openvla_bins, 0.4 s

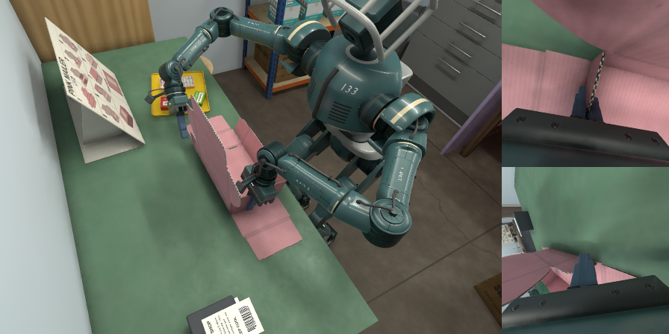R -221 -107 1052, 19 98 11, -42 -2 91, 0. L -6 112 936, -29 67 68, -47 -72 51, 2. Base. Camera 823, 7 -61 -79

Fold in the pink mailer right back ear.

137 138 121 128 128 128 0 128 128 128 128 128 128 1 128 128 128
